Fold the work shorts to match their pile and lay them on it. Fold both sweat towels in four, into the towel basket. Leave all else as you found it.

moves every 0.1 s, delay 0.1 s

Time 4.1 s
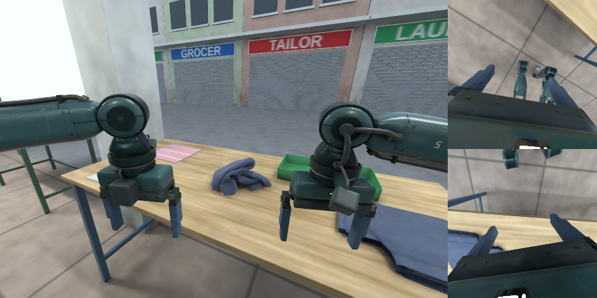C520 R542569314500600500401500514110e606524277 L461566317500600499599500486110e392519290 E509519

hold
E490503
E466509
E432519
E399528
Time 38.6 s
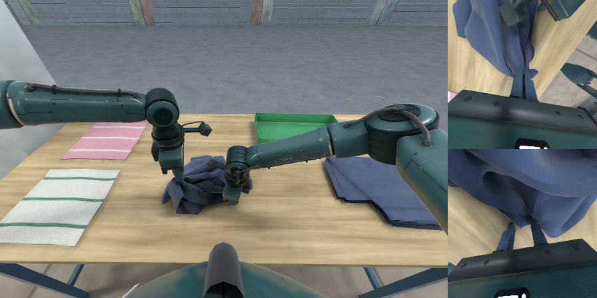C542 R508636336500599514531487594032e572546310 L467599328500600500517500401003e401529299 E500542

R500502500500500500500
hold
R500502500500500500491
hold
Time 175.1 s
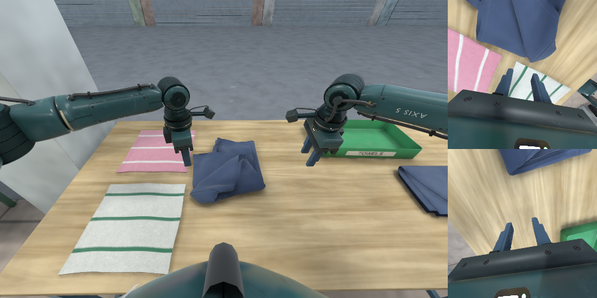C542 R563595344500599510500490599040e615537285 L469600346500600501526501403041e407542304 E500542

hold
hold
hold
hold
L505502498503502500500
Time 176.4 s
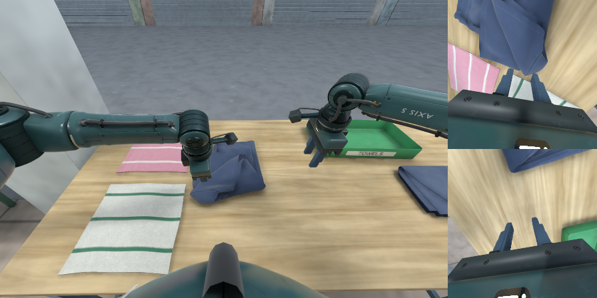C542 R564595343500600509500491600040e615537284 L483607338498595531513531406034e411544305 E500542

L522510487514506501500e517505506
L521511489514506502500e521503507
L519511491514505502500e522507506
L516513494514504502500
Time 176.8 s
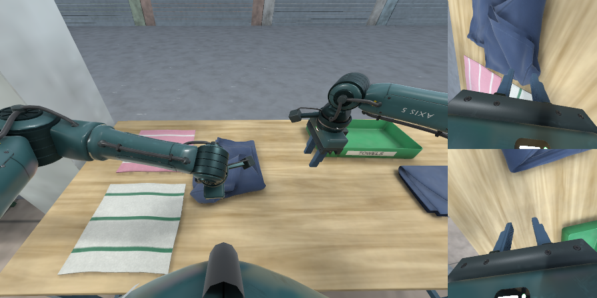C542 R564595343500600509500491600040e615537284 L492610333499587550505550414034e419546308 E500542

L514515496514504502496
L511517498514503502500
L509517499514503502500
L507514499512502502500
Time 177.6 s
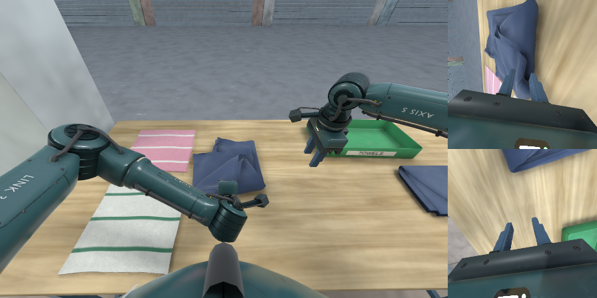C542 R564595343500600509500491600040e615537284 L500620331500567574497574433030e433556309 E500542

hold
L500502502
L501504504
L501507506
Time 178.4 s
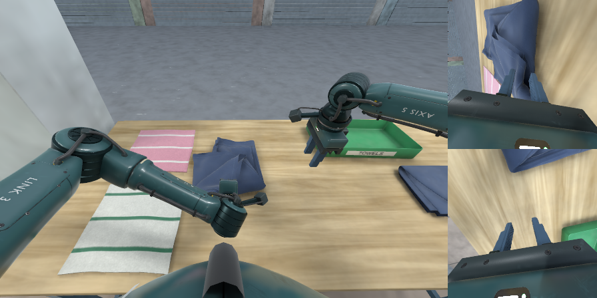C542 R564595343500600509500491600040e615537284 L500624335500567574497574433030e433558309 E500542

L500507510e502500500
L500507510e502500500
L500507510e502500500
L500506508e501501500
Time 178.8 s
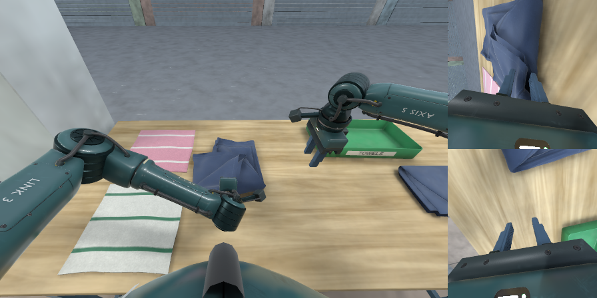C542 R564595343500600509500491600040e615537284 L500628340500567574497574433030e434558309 E500542

L500504506
L500502503
hold
hold
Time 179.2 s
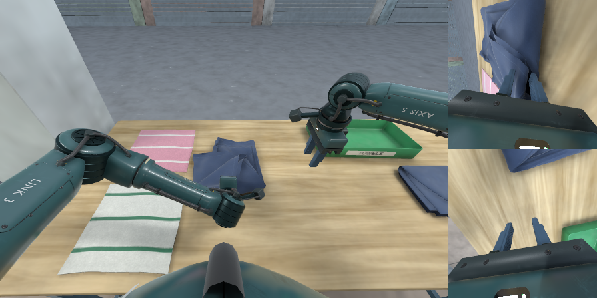C542 R564595343500600509500491600040e615537284 L500629342500567574497574433030e434558309 E500542

L500500501500500501493
L500500501500500501487
hold
L500500500500500500494
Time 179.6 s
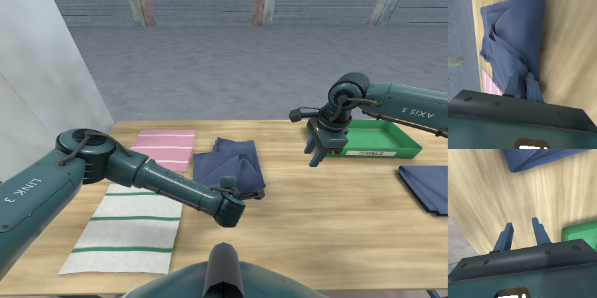C542 R564595343500600509500491600040e615537284 L500629342499567574496574433017e434558309 E500542

hold
L500500501500501500496
hold
L500500500500500500495
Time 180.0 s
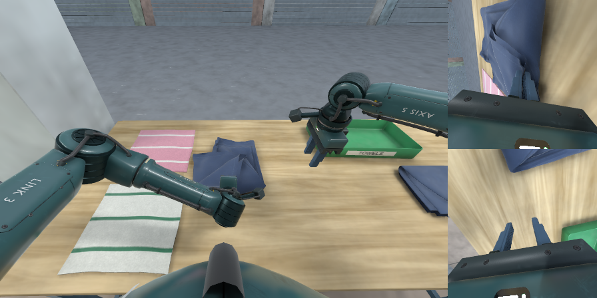C542 R564595343500600509500491600040e615537284 L500629342500567574496574433005e434558309 E500542

L500500500
hold
hold
hold
L499496501498498498500
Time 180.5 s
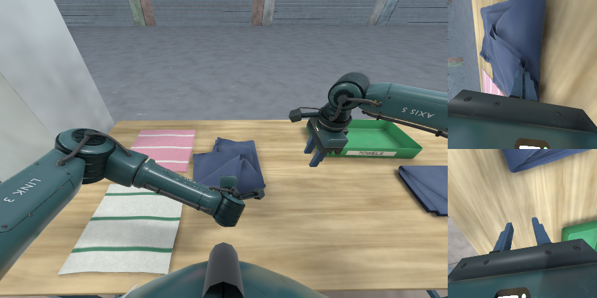C542 R564595343500600509500491600040e615537284 L500629342500567574496574433002e434558309 E500542

L497491502496497496500
L496485504494495493500
L495481504492493491500
L494481505490492490500
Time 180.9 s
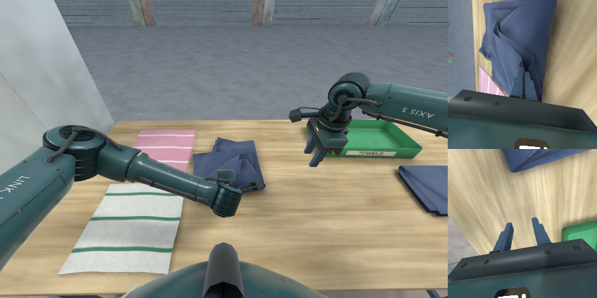C542 R564595343500600509500491600040e615537284 L499624343501572570505570428002e431556309 E500542

L493483506490492490500
L493485508491492490500
L492488509492491490500
L491490510493491489500
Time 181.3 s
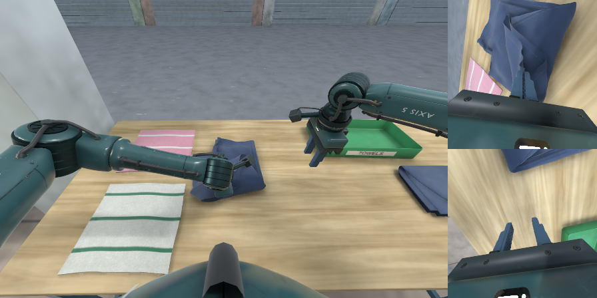C542 R564595343500600509500491600040e615537284 L496618346504580560524557421002e423553308 E500542

L491492510493491489500
L491492511493490489500
L491492511492490490500
L491492511492491490500e488497496
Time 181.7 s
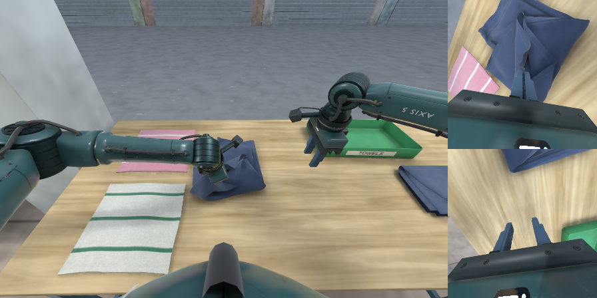C542 R564595343500600509500491600040e615537284 L492614350509585552543544421002e416553306 E500542

L491492511493491490500e488496496
L491492511493490490500
L491492511493490489500
L491492511493491490500
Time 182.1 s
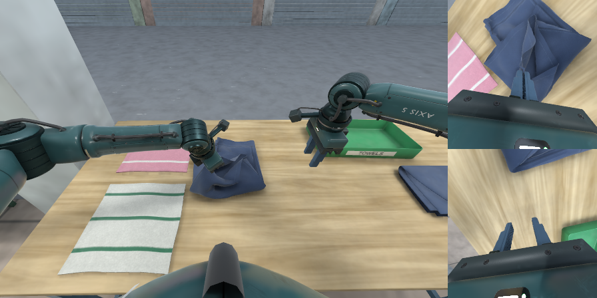C542 R564595343500600509500491600040e615537284 L488611355515588544559528424002e412552305 E500542

L491493511493491490500
L491496511493490490500
L491501512493490490500
L491505513492490491500
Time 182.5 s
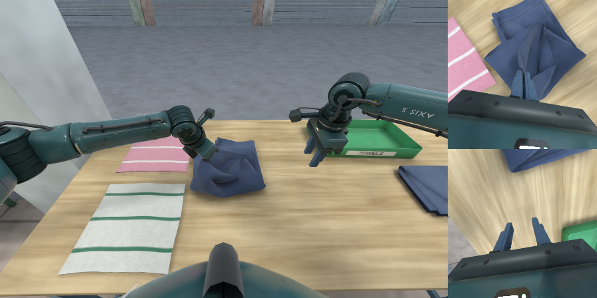C542 R564595343500600509500491600040e615537284 L485608360523590538572510432002e408553303 E500542

L490509513492489491500
L490512514493489491500
L490513514493489491500
L490513514493489491500
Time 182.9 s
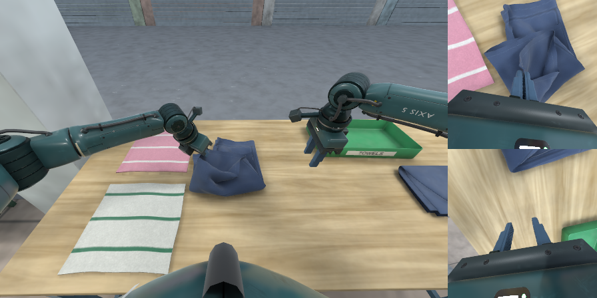C542 R564595343500600509500491600040e615537284 L481613365530590532582493443002e406556301 E500542

L490513513493489491500
L490513513493489492500
L491512514493489492500
L491512514493489491500
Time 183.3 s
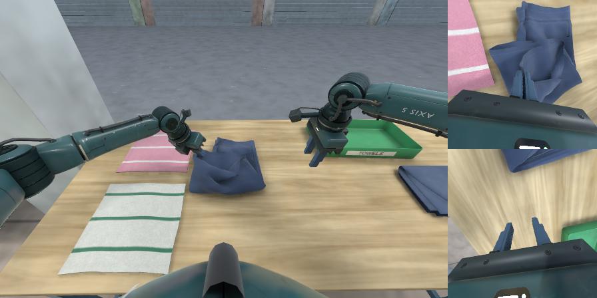C542 R564595343500600509500491600040e615537284 L476618371536589528588477459002e407560300 E500542

L490513514493489491500
L490513514493489491500
L491512513493489492500
L492509511494491494500
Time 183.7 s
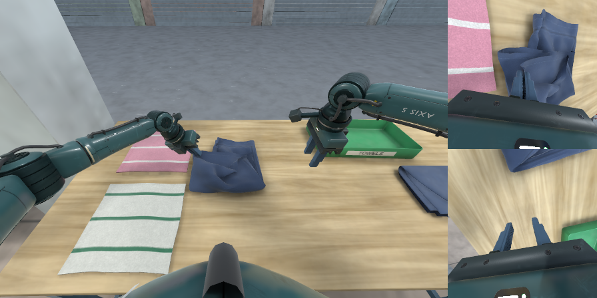C542 R564595343500600509500491600040e615537284 L472623377543587525589462476002e409565300 E500542

L495507508496494495500
L497503505498496497500
hold
L500500500
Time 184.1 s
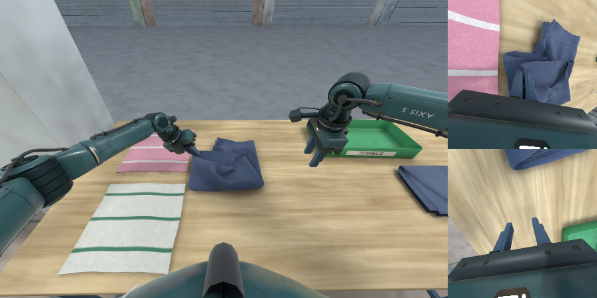C542 R564595343500600509500491600040e615537284 L470626380547585524588455486002e412567300 E500542

hold
hold
L499502501
L498505502499500499500
L498508503
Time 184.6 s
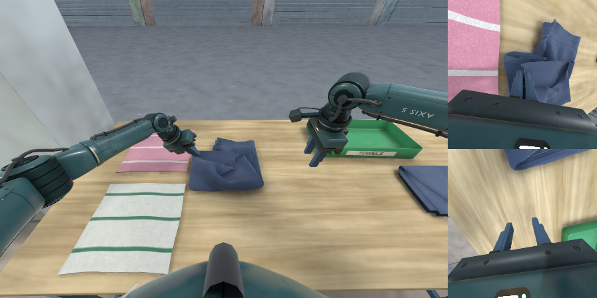C542 R564595343500600509500491600040e615537284 L470626380547585524588455486002e412567300 E500542

L497510504499499498500
L496511505499498498500
L496511505499498498510
L495507504
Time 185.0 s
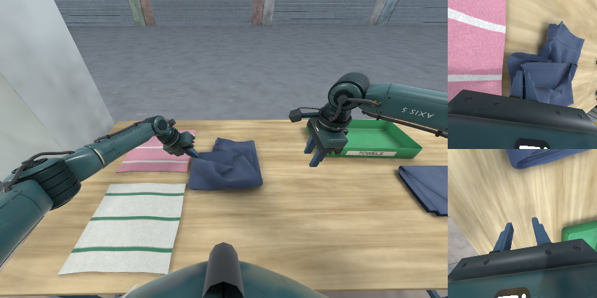C542 R564595343500600509500491600040e615537284 L469631381549584523587453488002e415569301 E500542

L493504503500500500509
L491500503e498496500
L489499502501499501500
L487497503501499502500
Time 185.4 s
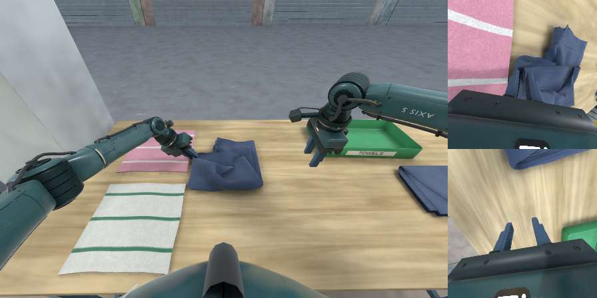C542 R564595343500600509500491600040e615537284 L466632383549584523587452488015e416570301 E500542

L488497503501500502500
L490497503501500502500
L492498502
hold
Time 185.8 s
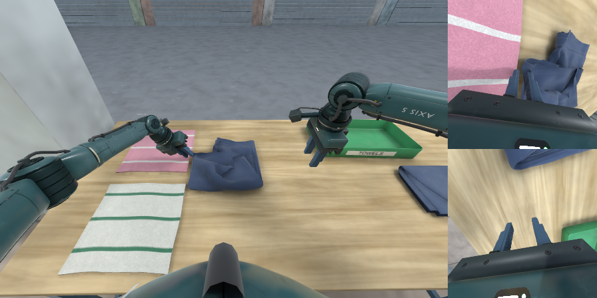C542 R564595343500600509500491600040e615537284 L461631384547585524588455488015e414568301 E500542

hold
hold
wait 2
R491501502500502500500 L499495498500501502503
R481502505499504500500 L498490497501502503508
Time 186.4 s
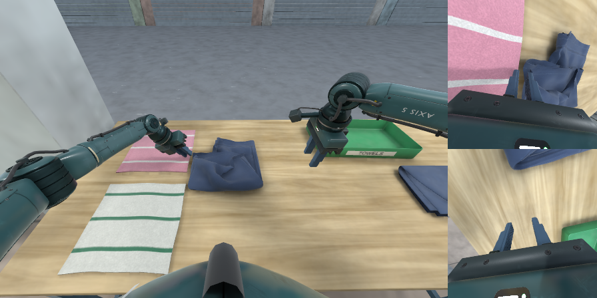C542 R563595343500600509500491600040e615537284 L460631384546585524589455488017e413568301 E500542

R470503509499506500500 L496484497501503504500
R463503512500507501500 L495481495501504506505
R461504512500508501500 L494478494502504507500
R461504511500508501500 L495478492502505506503
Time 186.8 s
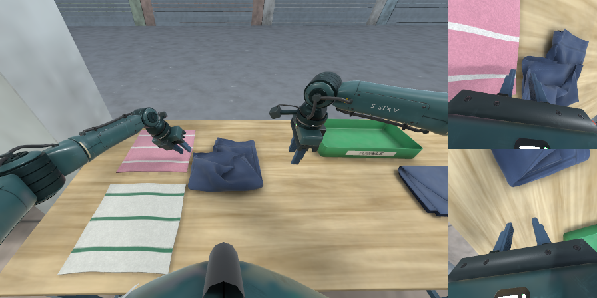C542 R550596347500600509509491599040e608537292 L459623382541588524591462483028e410564300 E500542

R467504510500507501500 L495481490501507506500
R474504508500506501500 L495484486501510507500
R481505506500504500500 L495486482501512507500e487486497
R485505504501503500500 L495488480501513507505
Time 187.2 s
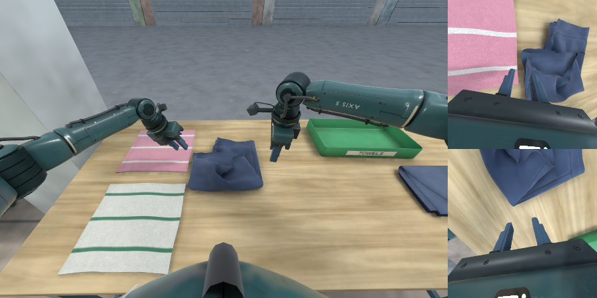C542 R537598351500600508519492598040e597538300 L457615377535591522592472472031e404560299 E500542

R488505504501503500500 L495488479501514507500
R489505504500503501500 L496489478501514507500
R488505504500502501500 L495488478501514507500
R488505503500502500500 L495489478500514507505
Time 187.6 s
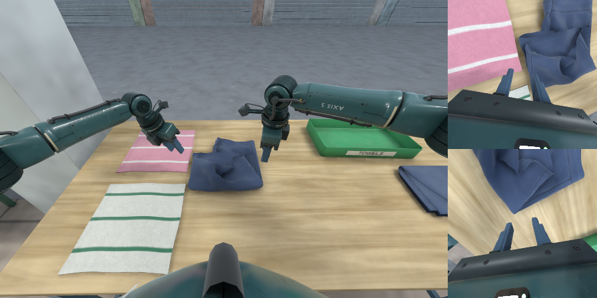C542 R532600353500600508523492597040e592539303 L455611368529594517586482453036e398555297 E500542

R489505503500503500500 L495489479501513507500
R489505504500503500500 L495489478501513507500
R489505503500503500500 L495489478501514507500
R489505503500503500500 L495488479501514508505
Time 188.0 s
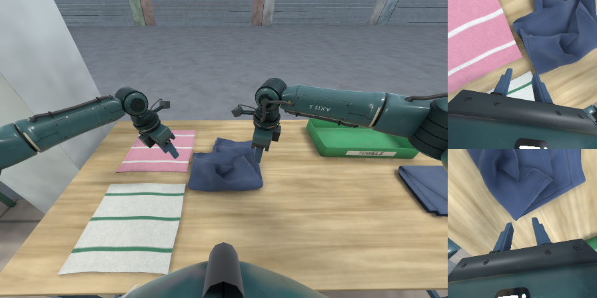C542 R527602355500600508527492596040e587540305 L453606359523596514577491437041e394552294 E500542

R488505503500503501500 L495488479501514508500
R488505504500503501500 L495489478500514507500
R488505504501503500500 L494489479500513507500
R489504504501503500500 L495489480501513507503
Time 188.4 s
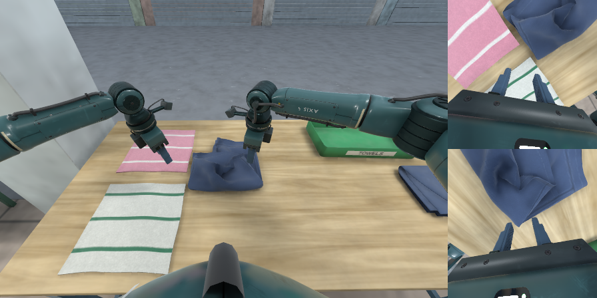C542 R522605356500600508531492595040e582542307 L450601350515598511563500422046e390548291 E500542

R491504503 L496491483501511506500
R494503502500501500500 L497493487500508504500
R496502501500501500500 L498497494500504502500
hold
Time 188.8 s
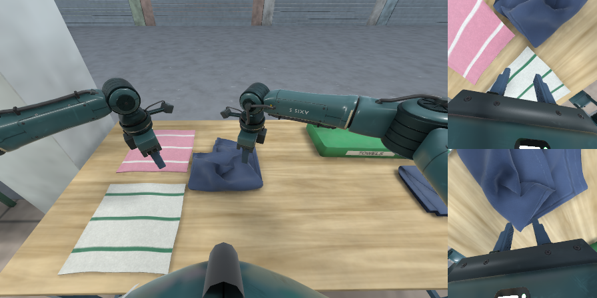C542 R519606357500600508534492594040e579543308 L449597343509599511551505414049e387546289 E500542

L500500500
hold
R501500500500500500503 L501500500500501500503
R502502498500498500500 L504504501500503501500e504497504
R502504496500496500509 L509508502500506502506
